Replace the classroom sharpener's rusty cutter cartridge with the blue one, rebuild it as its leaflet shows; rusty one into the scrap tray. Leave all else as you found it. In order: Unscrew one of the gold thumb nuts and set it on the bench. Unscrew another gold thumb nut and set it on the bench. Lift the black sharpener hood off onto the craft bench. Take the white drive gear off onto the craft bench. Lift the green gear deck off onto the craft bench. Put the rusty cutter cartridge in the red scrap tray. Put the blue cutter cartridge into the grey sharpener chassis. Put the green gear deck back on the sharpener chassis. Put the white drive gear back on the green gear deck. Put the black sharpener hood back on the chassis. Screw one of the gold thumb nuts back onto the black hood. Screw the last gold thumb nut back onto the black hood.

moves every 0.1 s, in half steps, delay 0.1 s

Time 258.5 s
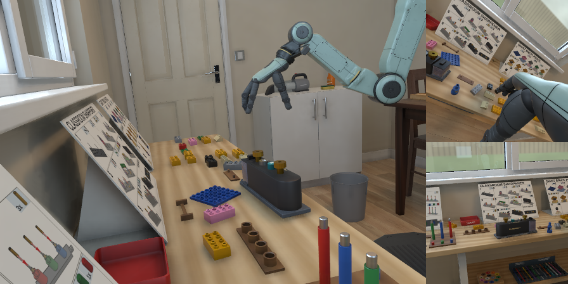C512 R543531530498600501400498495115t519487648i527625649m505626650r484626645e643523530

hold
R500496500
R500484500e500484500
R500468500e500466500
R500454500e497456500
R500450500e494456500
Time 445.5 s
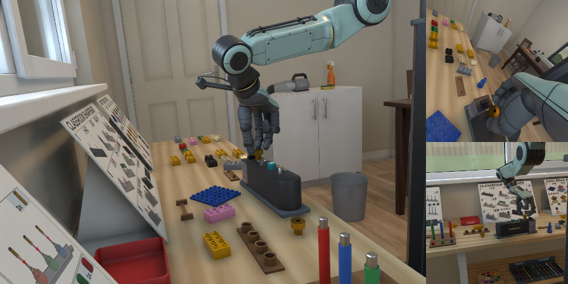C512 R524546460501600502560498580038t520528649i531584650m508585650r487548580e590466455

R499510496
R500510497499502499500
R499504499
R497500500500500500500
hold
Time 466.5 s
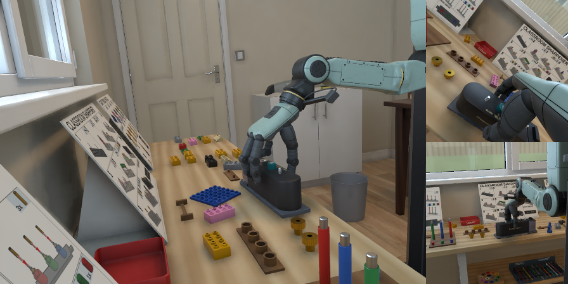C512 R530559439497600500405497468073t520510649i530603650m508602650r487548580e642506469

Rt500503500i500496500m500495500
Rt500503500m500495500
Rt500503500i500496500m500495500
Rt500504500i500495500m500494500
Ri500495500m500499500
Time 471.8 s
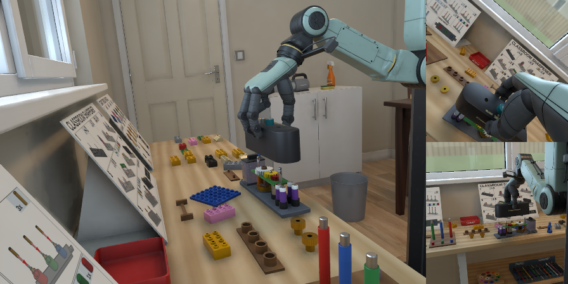C512 R530532439498600500405498468052t520520649i531591650m508591650r487552567e636507468

R488500511
R477500525500502500500
R462500539
R454502550500502500500
R448502556500504500500
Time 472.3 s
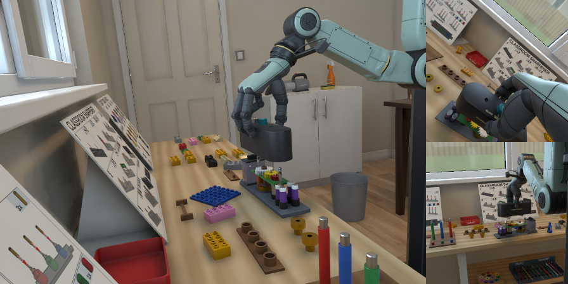C512 R525532444498600500405498469052t520520649i531591650m508591650r487552567e632507467

R445502556
R447500557501504501500
R448500556
R448500556501504501500
R449500554
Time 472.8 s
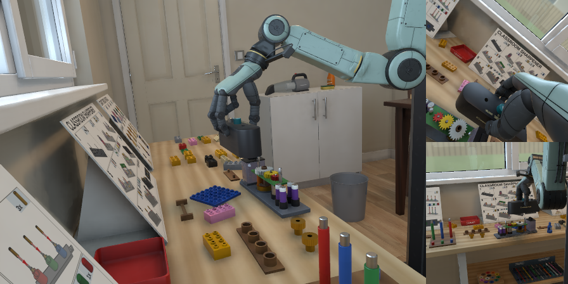C512 R511533460498600500404498472052t520520649i531591650m508591650r487552567e619506468

R449500554501504501500
R449502554
R450508551500502500500
R452516549500504500500
R455524543
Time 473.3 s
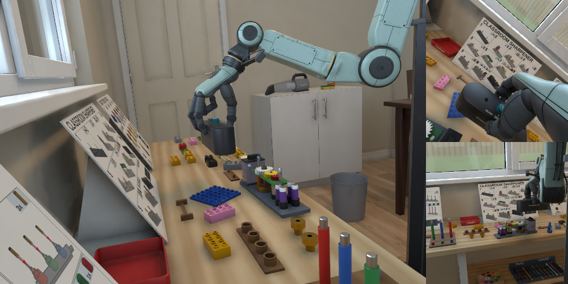C512 R497534475498600500403498474052t520520649i531591650m508591650r487552567e605503473

R458530537501502501500
R460532536
R460534536501504501500
R458532535
R461532535
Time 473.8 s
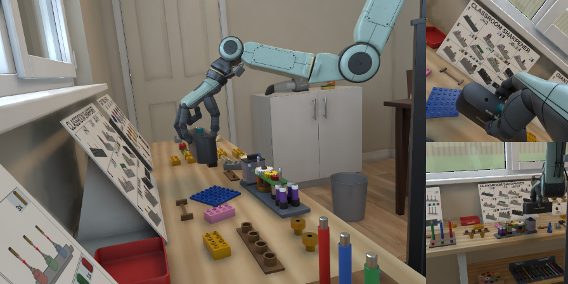C512 R485542486499600500403499476052t520520649i531591650m508591650r487552567e595499477

R468532528500502503500
R477532519
R487530510
R499530501
R503532497
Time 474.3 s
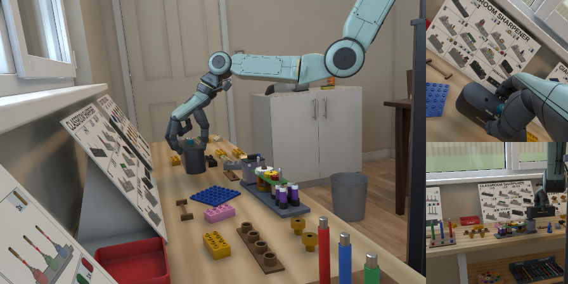C512 R477551493498600500403498478052t520520649i531591650m508591650r487552567e589495481

R501530499
R501524499
R500518500
R500508500
hold
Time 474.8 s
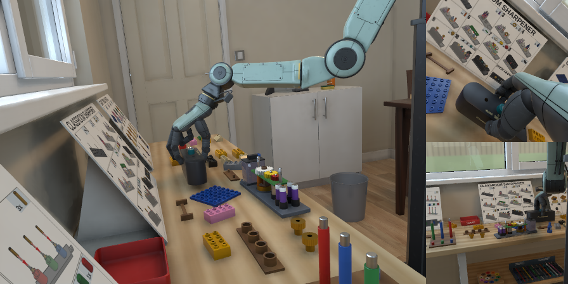C512 R478559493498600500403498478052t520520649i531591650m508591650r487552567e589495481

hold
hold
R500504500
R500506500
R500506500
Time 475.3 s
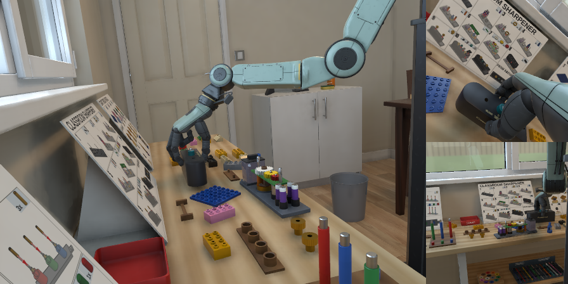C512 R478560493498600500403498478052t520520649i531591650m508591650r487552567e589495481

R500504500
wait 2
R500500500t501522496i499489498m500489497
Rt500507499i500496499m500496499
R500498500t500499500i500501500m500501500
hold
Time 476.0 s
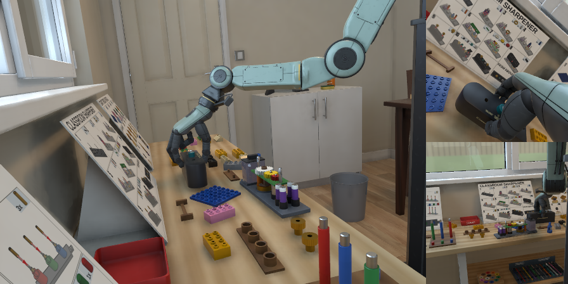C512 R477561493497600500403497478053t520519649i531591650m508591650r487552567e589495481

Ri500501500m500501500
Rt501500500i500501500m500501500
Rt500498500i500503500m500503500
Rt500494500i500507500m500507500r500498503
Rt500492500i500509500m500509500r500497507
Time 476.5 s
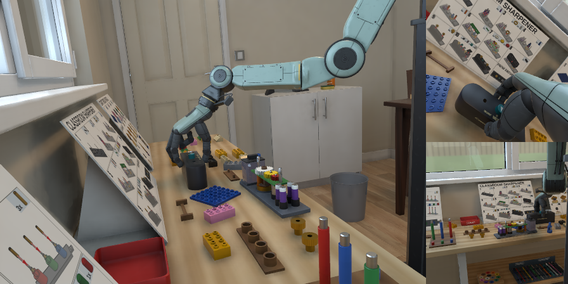C512 R477560493497600500403497478059t520516649i531595650m508595650r487552568e589495481

Rt500494500r500497508
Rr500499507
Rr500500505
Rr500500503
hold
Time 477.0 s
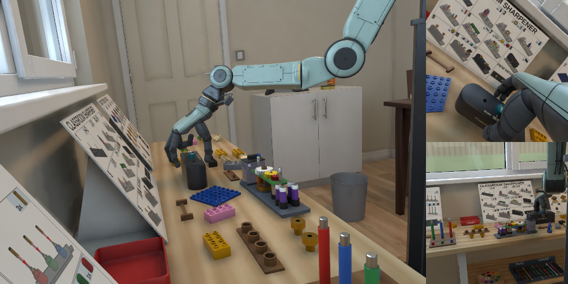C512 R477560493497600500403497478074t520509649i531603650m508603650r487549578e589495481

hold
Rr500500501
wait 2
R500492500
R500480500
R501468499
R501462499
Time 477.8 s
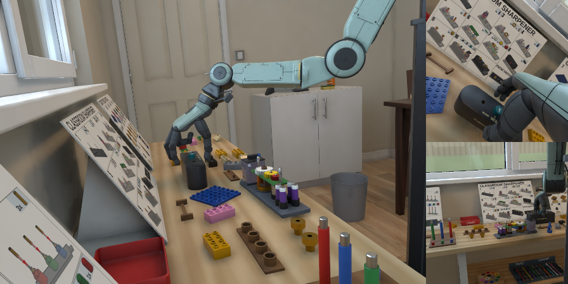C512 R477557493497600500403497478075t520509649i531603650m508603650r487549580e589495481

R500458500
R500460500
R500468500
R500478500
R500488500
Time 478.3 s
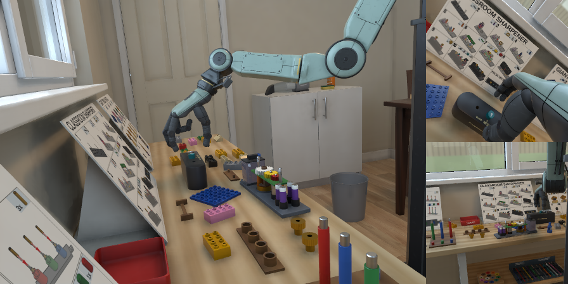C512 R478547493497600500403497478075t520509649i531603650m508603650r487549580e589496480

hold
hold
R511496492t500502500i500498500m500498500
R524492482t500505500i500495500m500495500
R540488470500498500500
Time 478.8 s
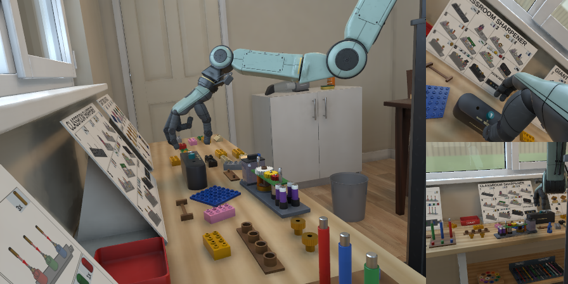C512 R479546492497600500402497478072t520510649i531602650m508602650r487549580e590496480

R550482463500496500500t500507500i500496500r500500499
R555482459t500501500i500499500r500499500
R555484459501496499500t500503500i500498500m500497500
R555488459t499499500i500501500m500499500
R553490457499496499500i500501500
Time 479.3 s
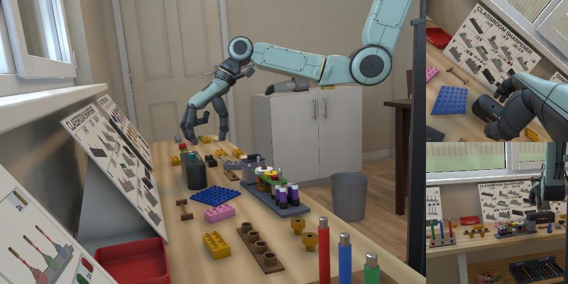C512 R493541481497600501403497475062t520516649i531597650m508597650r487548580e603502475

R552496456499496499500i500501500m500501500r500501500
R549498453499496499500t500499500
R549500450499494499500
R549502453
R549502453499496499500
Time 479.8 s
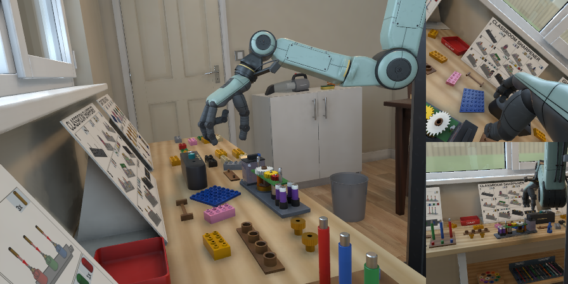C512 R507541468497600500404497471064t519515649i531598650m508597650r487549580e616505470

R549500453500494500500
R540498464
R529500475499498499500
R514500486
hold
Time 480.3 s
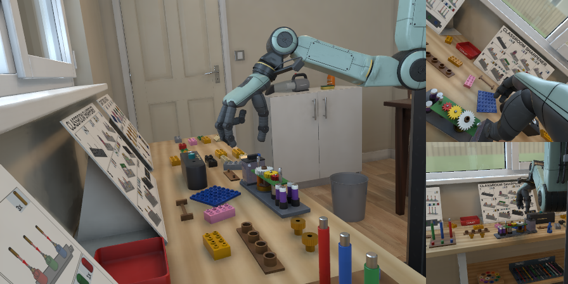C512 R518540458497600500405497469064t519515649i531598650m508597650r487549580e628506468

hold
hold
R507504496t500503500i500497500m500497500
R516510490t500507499m500496499r500500499
R523516483t500501500i500499500m500499500r500499500
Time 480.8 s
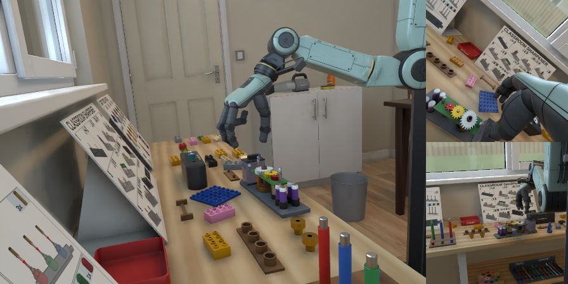C512 R519541457497600500405498469060t519516649i531596650m508596650r487549580e629507468

R529520478t500504500i500498500m500498500
R532524475t500499500i500499500m500501500
R529524478t500499500
R520524486m500501500r500501500
R509522495
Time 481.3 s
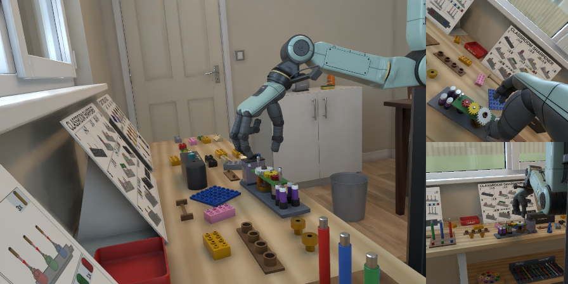C512 R526547452497600500405497469057t519518648i531594650m508595650r487548580e637507468

R500522497
R499522499
R500518500
R503512500
hold
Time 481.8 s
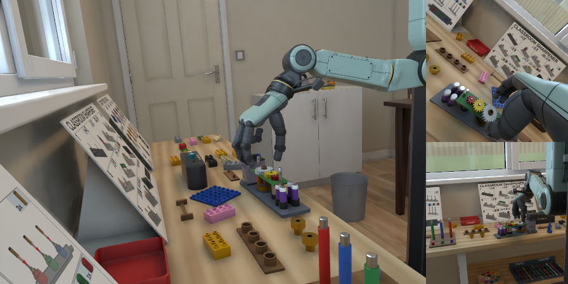C512 R526553451498600500405498469058t519518648i531594650m508595650r487549580e639507468

hold
hold
R500504500
R500508500
R500512500500500503500
R500516500
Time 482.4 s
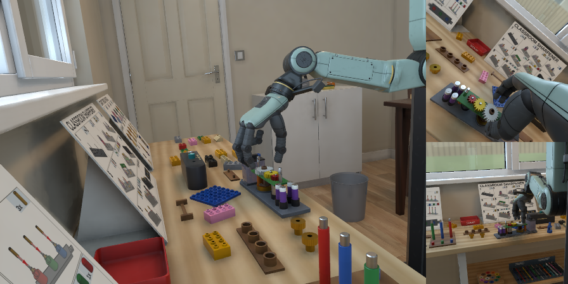C512 R527554451497600500405497469058t519518648i531594650m508595650r487549580e640506468

R500518500
R500516500499500501500
R500514500
R500510500500500503500
hold
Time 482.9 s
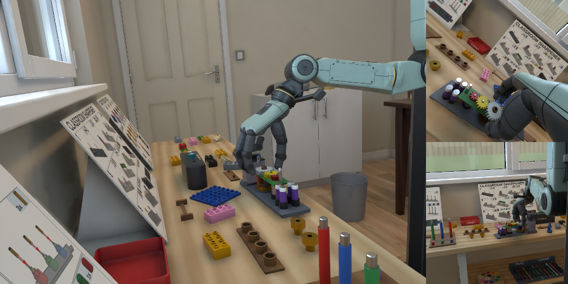C512 R527558451496600499405496468058t519518648i531594650m508595650r487549580e641506468

hold
hold
hold
Rt500504500i500497500m500497500
Rt500505500i500495500m500495500
Rt500505500i500495500m500495500
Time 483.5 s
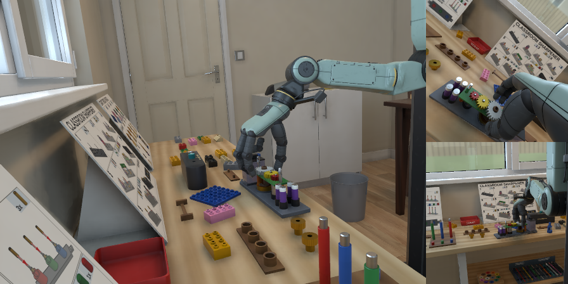C512 R526559451495600499405495468054t519520649i531593650m508593650r487549580e642506468

Rt500504500i500495500m500495500
Rt500503500i500495500m500495500
Rt500503500i500495500m500495500
Rt500504500i500495500m500495500
Rt500499500i500501500m500495500
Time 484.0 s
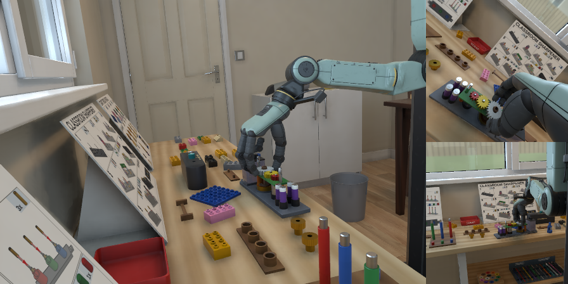C512 R526559451495600499405495468041t519525649i531585650m508585650r487549580e642506468

Rm500495500
Rt500503500i500498500m500499500
Rt501509499i499494499m500499499r500500498
Rt501514498i499492499m500497498r500500496
Rt501513497m500496498
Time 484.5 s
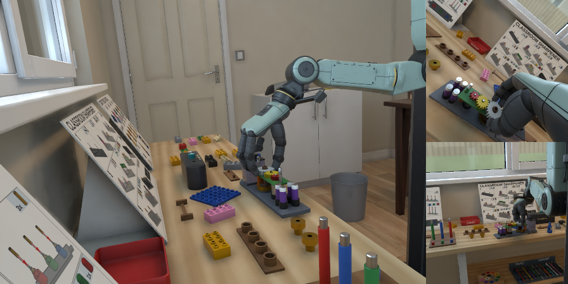C512 R526559451495600499405495468036t520527649i531584650m508581649r487549579e642506468

Rt501512498i499492499m500495499r500500496
R500498500t501509498m500496499r500500497
R500496500t500507499i500494499r500500497
R500494500m500497500r500501497
Rr500501497
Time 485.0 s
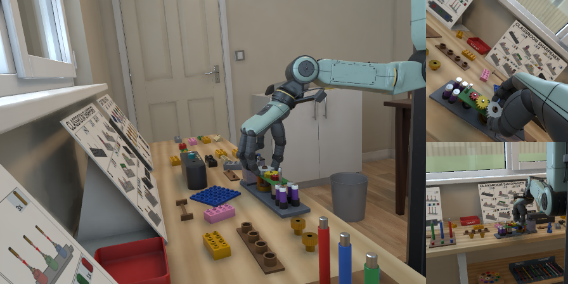C512 R527558451495600499405495468034t519528648i531583650m508581649r487549573e642506468

R500498500r500501497
hold
Rt501508499m500497499r500501497
hold
R500498500
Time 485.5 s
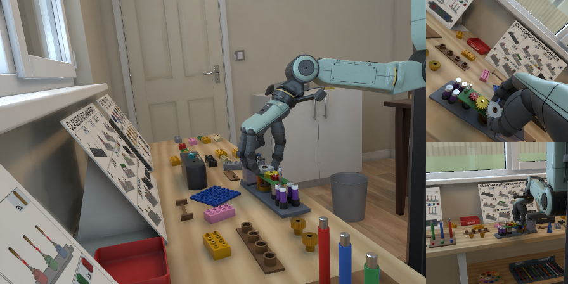C512 R527558451495600499405495468035t519528649i531583650m508581650r487551568e642506468

R500496500
R500492500
R500490500
R500490500
R500490500
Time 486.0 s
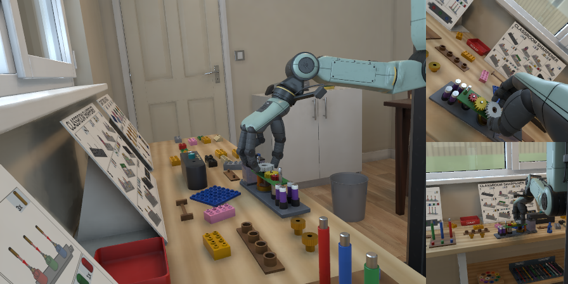C512 R527556451495600499405495468035t519528649i531583650m508581650r487551567e642506468

R500484500t502508499r499501500
R500478500
R500472500
R500468500
R500470500
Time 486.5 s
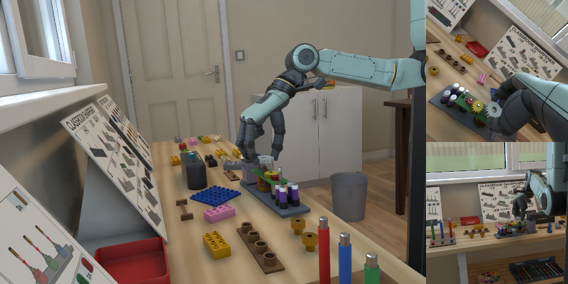C512 R526550451494600499405494469035t520528649i531583650m508580650r486552567e641506468

R500476500
R500486500
hold
hold
hold
R495500486
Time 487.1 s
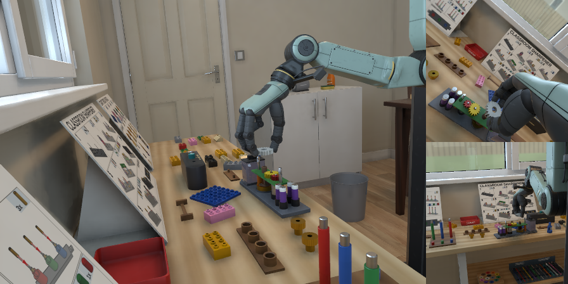C512 R526546451495600499405495468035t520528649i531583650m508580650r486552567e640506468

R489500469
R483500450
R476500437
R474500430t501509498i499494498
R474500430t502510497m500496498
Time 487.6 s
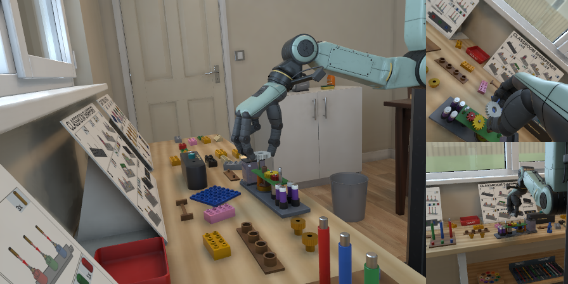C512 R523546441495600500405495469034t520528649i531583650m508580650r486552567e635507468

R476500432t502512497i498493498
R474500433
R473500432t501512498
R474500433
R477504436
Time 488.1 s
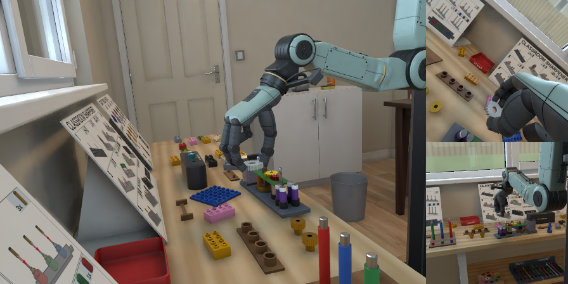C512 R515546422495600500405495469034t521528648i530583650m508580649r486552567e624506464

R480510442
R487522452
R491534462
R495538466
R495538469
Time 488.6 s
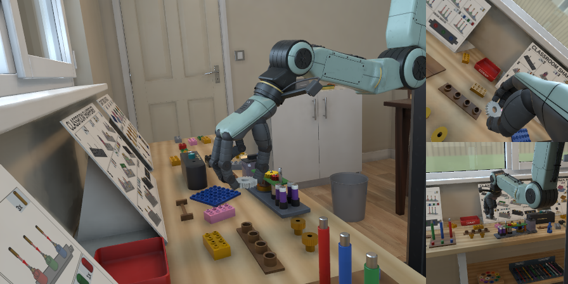C512 R510551407495600500405495468034t521528648i530583650m508580649r486552567e616505459

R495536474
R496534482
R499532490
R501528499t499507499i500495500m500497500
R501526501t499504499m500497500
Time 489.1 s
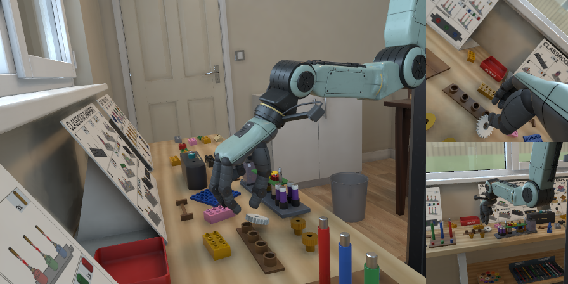C512 R509561401495600500405495468019t522539647i529576648m508577648r486552567e614504456

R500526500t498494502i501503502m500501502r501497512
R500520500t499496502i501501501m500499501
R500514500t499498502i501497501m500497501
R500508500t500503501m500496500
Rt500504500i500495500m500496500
